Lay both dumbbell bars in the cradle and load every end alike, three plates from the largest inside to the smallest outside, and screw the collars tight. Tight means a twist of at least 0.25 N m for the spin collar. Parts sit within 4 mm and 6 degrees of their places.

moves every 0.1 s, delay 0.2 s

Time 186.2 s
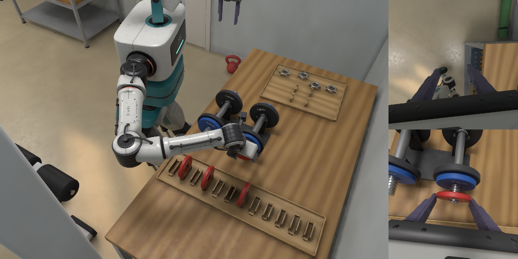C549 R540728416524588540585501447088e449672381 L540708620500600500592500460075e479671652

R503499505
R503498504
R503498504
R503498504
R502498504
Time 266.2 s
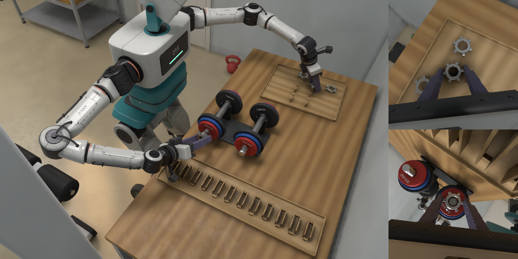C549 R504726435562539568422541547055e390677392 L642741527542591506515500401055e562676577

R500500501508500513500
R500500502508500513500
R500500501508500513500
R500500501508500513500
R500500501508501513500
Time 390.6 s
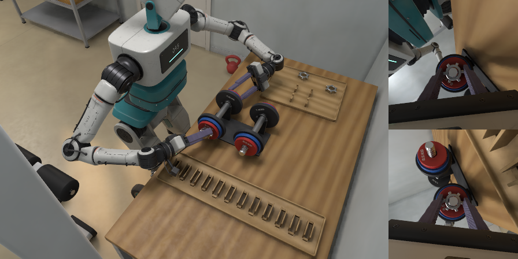C549 R507725440577524559453584528055e384723419 L538725493422523441545585474055e549706595

R500498500506500509500 L500499500494500491500
R499499500506500509500 L500499500494500491500
R499499500506500509500 L500499500494500491500
R499499501507500510500 L500499500494500491500
R498499501507500510500 L500499500494500491500
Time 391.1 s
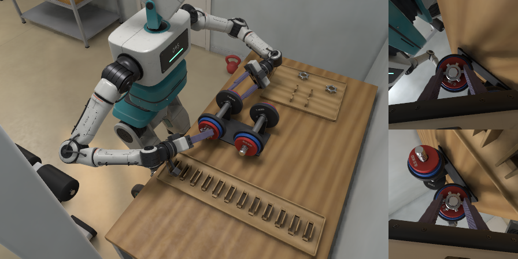C549 R507726440573530562440571536055e386717412 L538725493427530438560573466055e548705599

R498498501507500509500 L500499500494500491500
R498498501505500507500 L500499500495500493500
R498498501504500505500 L500499501497500496500
R498498501503500503500 L500499501498500497500
R498498501503500503500 L500499501497500497500
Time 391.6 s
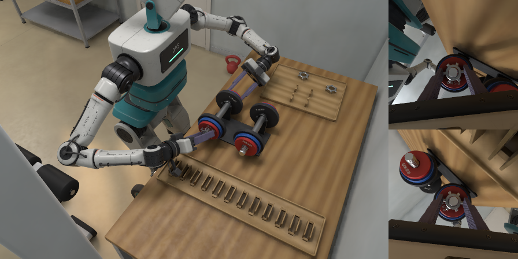C549 R507726440568535564430558542055e388712406 L538725493432535435569560460055e547704601

R498498501503500503500 L500499501497500497500
R498498500503500503500 L500499501498500497500
R498498501504500505500 L500499501496501494500
R499498501506500508500 L499499501495501492500
R499498501507500509500 L499499501494500491500
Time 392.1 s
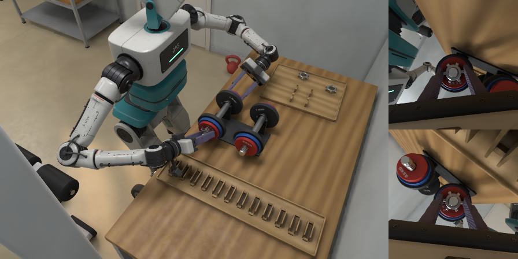C549 R507726440565537566426550545055e389710404 L538726493435537434574552457055e546704603

R499498501507500510500 L500499501494501491500
R500500500498500497500 L500500501502500503500
R500500500
L500500500
hold
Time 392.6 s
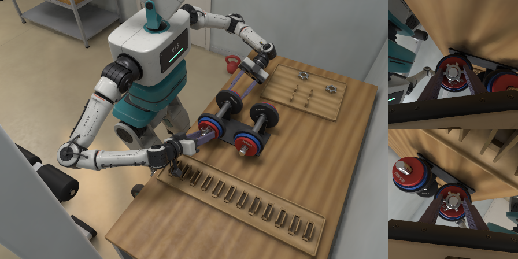C549 R507725440564538567424546546055e390709403 L538726493437539433576548456055e545704604

hold
L501500500499500498500
L501500500498500496500
L501500500497500495500
L501500500496500493500
L501500499495500492500
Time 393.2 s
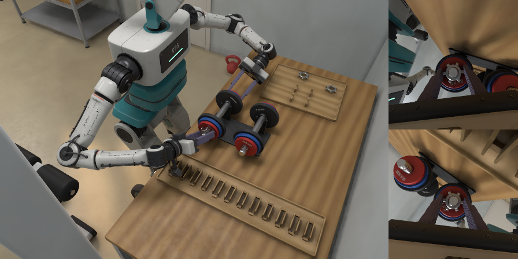C549 R507725440564538567424546546055e390709403 L538726493438539432578544455055e545703605

L501499499495500492500
L501500499495500492500
L501500500495500493500
L501500500495500493500
L501500500495500492500
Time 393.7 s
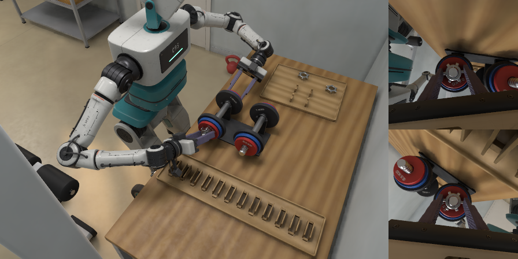C549 R507725440564538567424546546055e390709403 L538726493444542428583527452055e543702608

L501500500496500492500
L501500500496501493500
L501500500495501492500
L501500500495501492500
L501500500495501492500
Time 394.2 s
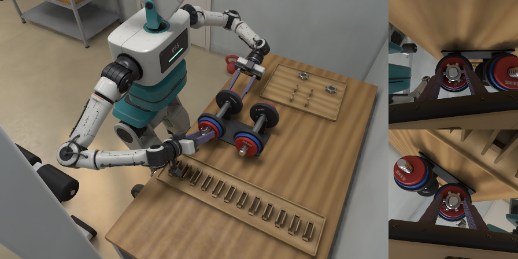C549 R507725440564538567424547546055e390709403 L538726493451543425586511450055e541701612

L501500500495501492500
L501500500496501493500
L501500500496501493500
L501500499495501492500
L501500499495501492500
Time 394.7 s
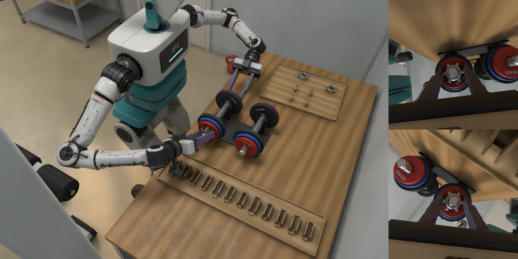C549 R507725440564538567424547546055e390709403 L538726493457543421586494450055e539700615

L501500499495501492500
L501500499495501492500
L501500499496501492500
L501500499496501492500
L501500499495501492500
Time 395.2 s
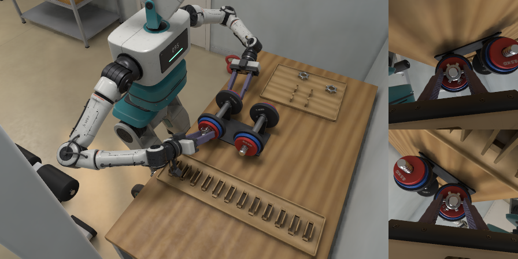C549 R507725440564538567424546546055e390709403 L539726492463542417584476451055e536699618

L500500500495501492500
L501500500496501492500
L501500499496501492500
L501500499496501492500
L501500500496501492500
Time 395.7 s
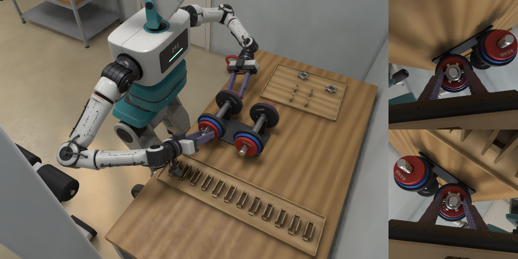C549 R507725440564538567424547546055e390709403 L539725492469539413579459454055e534698621

L501500500496501492500
L501500499496501492500
L501500499496501492500
L501500499496501492500
L501500499496500492500
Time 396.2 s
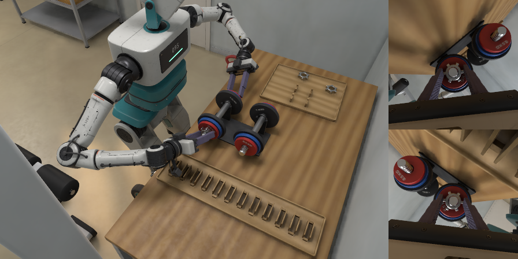C549 R507725440564538567424546546055e390709403 L539725492475535410572445458055e531698623

L501500499496500492500
L501500499496501492500
L501500499495501491500e497499503
R500500500500500500500 L500500500500500500500e500500500
L500500500
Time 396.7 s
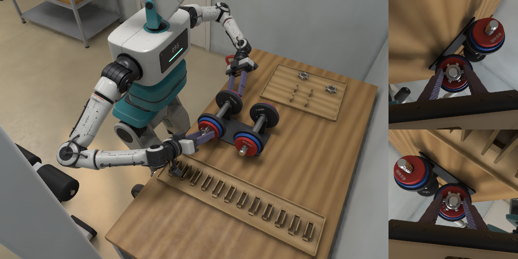C549 R507725440564538567425548545055e390709403 L539725492479531407563432463056e529698625

hold
hold
hold
hold
hold
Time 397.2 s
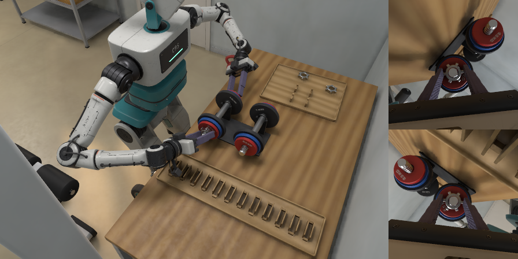C549 R507725440564538567425547545055e390709403 L539725492478532408564433462055e530699624

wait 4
R500500500501500501500 L500500500499500499500
R500500500501500502500 L500500500499500498500
R500500500502500503500 L500499500498500498500
R500500500502500504500 L500499500498500497500
R500500500503500504500 L500499500498500496500
R500500500503500504500 L500499500498500496500
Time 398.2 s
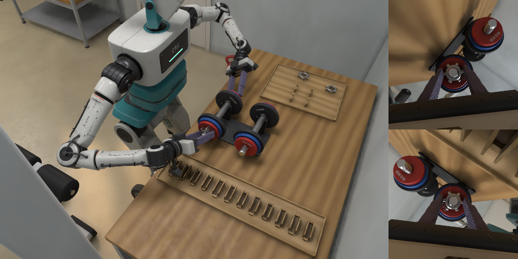C549 R507726440563539567424545546055e390708402 L539725492479531407563432463055e529699624

L500499500498500496500
hold
hold
hold
hold
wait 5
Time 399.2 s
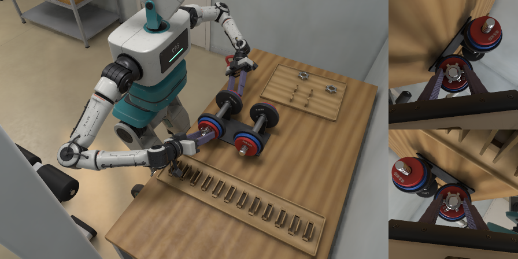C549 R507726440562539568423543546055e391708402 L539725492480531407561430464055e529699625

hold
R500499500501501502500
hold
hold
R500500500500500500500
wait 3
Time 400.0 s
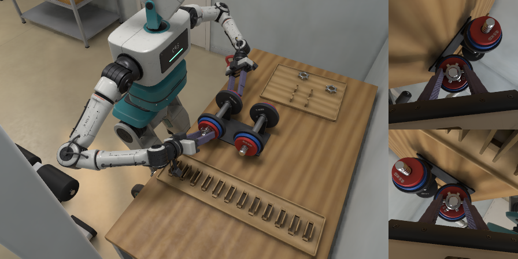C549 R507726440562539567423543546055e391708402 L539725492480530407561429464055e529699625

R500500500500500500500
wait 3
R500500500500500500520 L500500500499501499520
hold
hold
L500500500500500500500
hold
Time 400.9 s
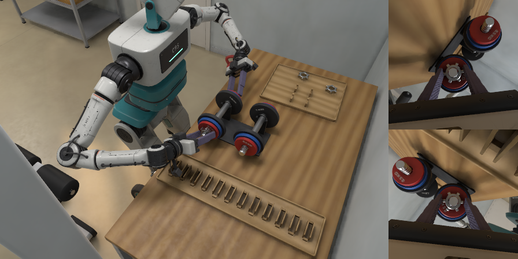C549 R507726440563539567423544546075e391708402 L539725492480530407560428465059e528699625

hold
hold
R498499497501500502500 L501500501501500501500
R494498492502500502500 L502500502502500504500
R492497487 L503500505504500507500
R491496486 L504500508506500510500
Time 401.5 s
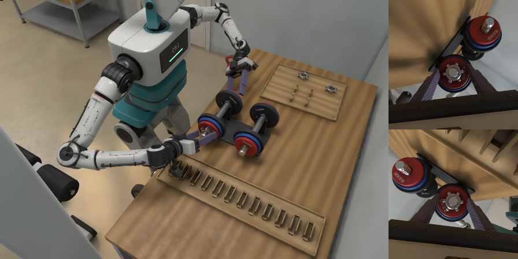C549 R506725439562540568422542547075e390707402 L539725492480530407561430464075e529699625

R494494486 L505501510508500513500
R498491486 L505501510509500515500
R503483482 L506500510509500515500
R508475479 L507499510509500515500
R513473477498499500500 L515497509510501512500
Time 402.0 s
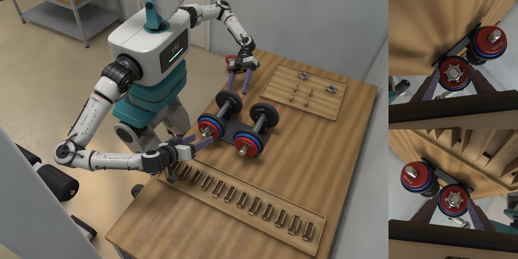C549 R503721431562539568422541547075e390705401 L542725497472537412575451456075e531695624

R515476477495497500500 L526493506512503508500
R515483478491494500500 L536490504514505504500
R514491480487492500500 L543490503514506502500
R513495481485491500500 L544491503513506500500
R513496481485490500500 L541493504513506498500
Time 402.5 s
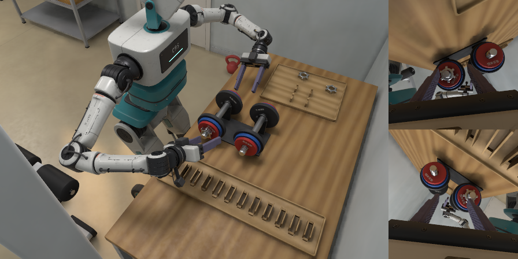C549 R510710419557547568419545537075e404698391 L556722501461551423579476443075e543699611

R513496481484490500500 L536496505511507493500
R513497481484490500500 L531499506507508488500
R513497481485491500500 L527503508505509485500
R513497481485491500500 L527505509505509485500
R513497481484490500500 L528506509505509485500
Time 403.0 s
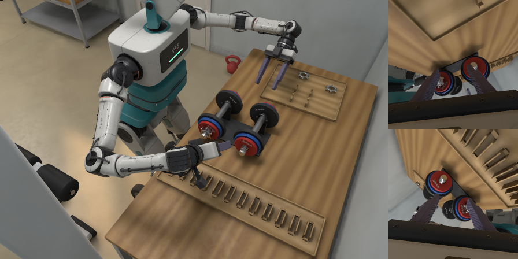C549 R517708408543566561414551506075e426697387 L576719503458569440568479429075e554695594

R513497481484490500500 L528506509505509485500
R513497480484491500500e523479498 L527504509505509485500
R513497480485491500500e519475498 L527504509505509485500
R513496480485491500500e518475499 L528504509505509485500
R514496480484490500500e520478502 L529503508505509485500
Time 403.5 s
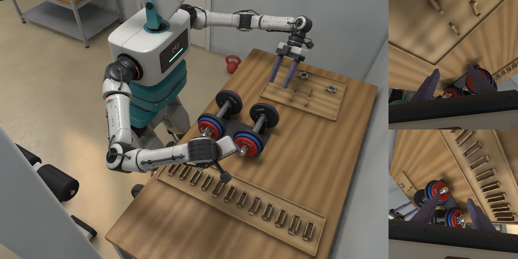C549 R524707397533582546416548474075e442686386 L591721508470584454546470416075e559689586

R514495480484490500500e519479503 L529503508505509485500
R515496480484490499500e516479503 L528503508504509485500
R514497479484491499500e516483504 L528504509505508485500
R515495479485491500500e517484506 L528502508505508485500
R514496479485490500500 L528503508505509485500
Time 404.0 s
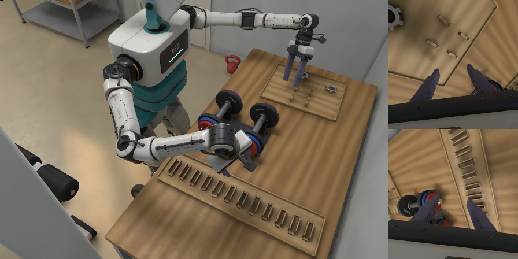C549 R532705385525593526424536446075e452675388 L607723513488593465522468408075e560684582

R515496479484490500500 L529502507505509485500
R515495479484491500500 L529501507505509485500
R514494479484491500500 L529501508504509485500
R514494480485491500500 L528503509504509485500
R514494481487491499500 L528502509505509485500
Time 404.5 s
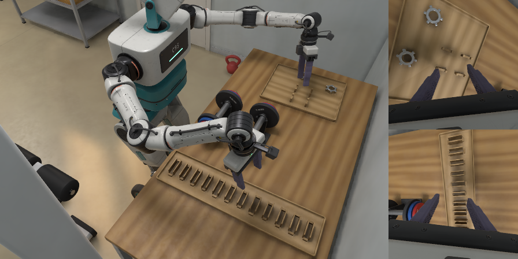C549 R539702373522598502436516425075e461668392 L623724517510596474496475403075e561682581

R511496485489493500500 L529501508505509485500
R508497489492496500500 L529500507504509485500
R505498495496498500500 L528500507504508485500
R502499498498499499500 L527501507505508485500
L524502506504508487500
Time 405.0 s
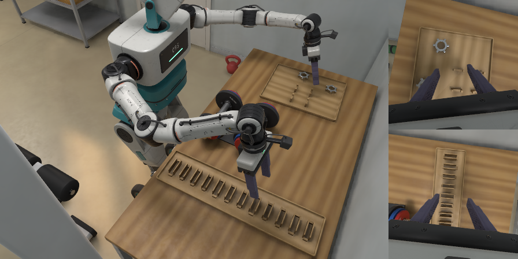C549 R545700365522596486447500416075e465665394 L638725521533592479474487404075e561682583

R499501500500500500500 L519504504503507489500
L516507502502504492500
L514509500501502496500
L512510498
L510511497
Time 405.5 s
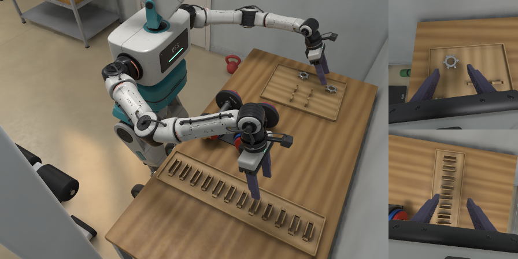C549 R545699365523596485447499415075e465665394 L649727523548585479461500408075e560684583

L508513497
L508513497
L507513498
L507511497
L505508498
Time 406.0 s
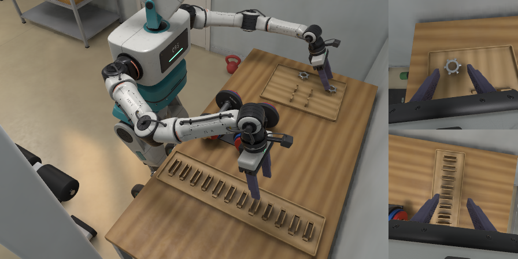C549 R545700365523596485447499415075e465665394 L655734522548585479461500408075e561686577

hold
hold
Re499496499 L500500500e499495499
L502503500
L504506499
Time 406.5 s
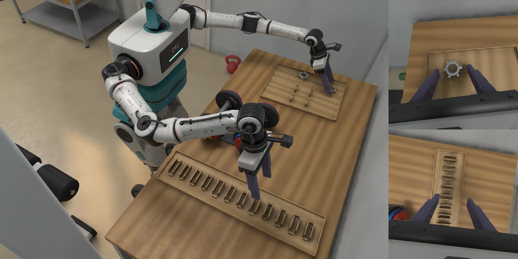C549 R545700365523596485447499415075e465664394 L656737521548585479461500408075e561685575

L504509499
R501499500 L504506498
L504506498
L504505499
L502504499
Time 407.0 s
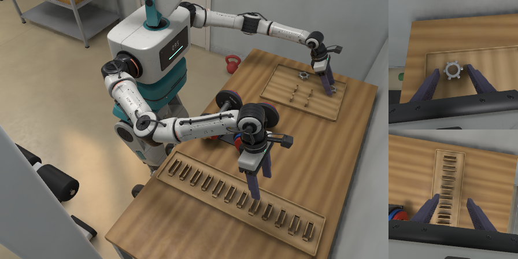C549 R546700365523596485447499415075e464664394 L658740520548585479461500408075e561686572

R500500500 L501501500
hold
L500501500501500500460
L500501500501500500460
L500501500500500500460
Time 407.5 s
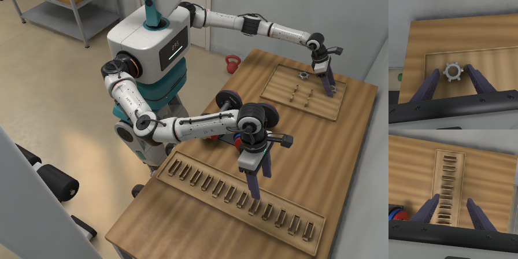C549 R546699365523596485447499415075e464664394 L659741520548585479460500408075e561686571

L501501501500500500460
L501501502500500500490
L500501501500500500490
L500501501500500500490
hold
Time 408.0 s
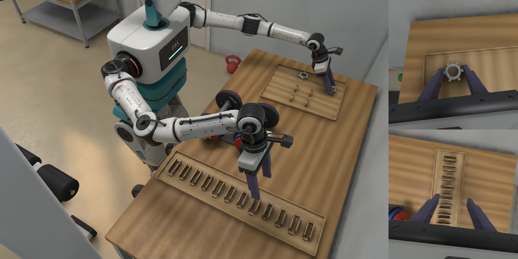C549 R545700365523596485447499415075e464664394 L659741520548585479460500408055e561686571

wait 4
L498494500
L495486500
L492475498
L490471498
L487470498500500500500
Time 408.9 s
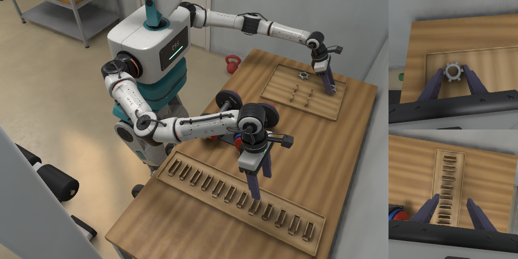C549 R546700365523596485447499415075e464664394 L657737520548585479460500408055e561684574

L485473497500499501500
L484481496499496505500
L484489495498493509500
L483494494498491512500
L483496495498490513500
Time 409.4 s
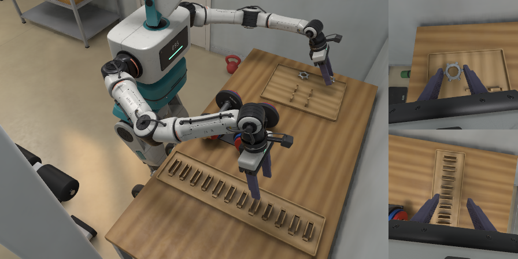C549 R546699365523596485447499415075e464664394 L650724519545587481465497406055e562679577

L481498493497490514500
L479499493497489514500
L479500493498489513500
L479499492498489513500
L479499492497489514500
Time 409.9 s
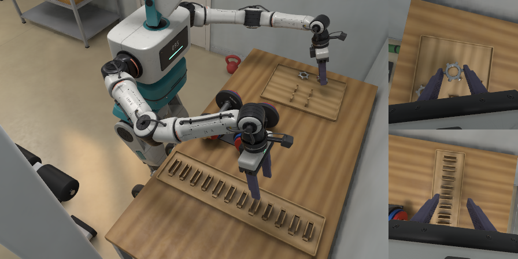C549 R546700365523596485447499415075e464664394 L639723515525595483486486402055e563676568

L479500492497490514500
L480500493497490514500
L480499493498489514500
L480499493498489513500
L480498492497489513500
